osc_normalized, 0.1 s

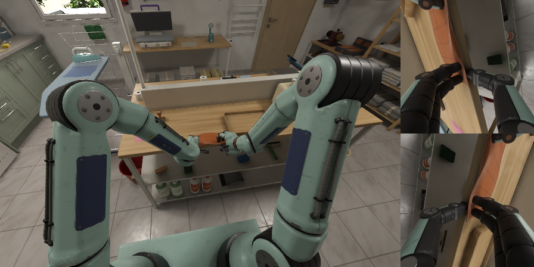R 590 -234 905, 66 17 -73, 71 19 68, 7, tips 0 -10 173, 15 19 177, -15 20 177. L 590 -68 905, 66 -17 -73, -71 19 -68, 6, tips 0 8 173, 15 -20 177, -15 -20 177. Camera 48 -13 1585, 68 -11 -72, -16 -99 0

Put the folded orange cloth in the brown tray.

[0.000, 0.000, 0.000, 0.000, 0.000, 0.000, 0.78, 0.000, 0.000, 0.000, 0.000, 0.000, 0.000, 0.000, 0.000, 0.000, 0.000, 0.000, 0.000, 0.000, 0.000, 0.000, 1.00, 0.000, 0.012, 0.008, 0.000, -0.012, 0.006, 0.000, -0.010, 0.004]
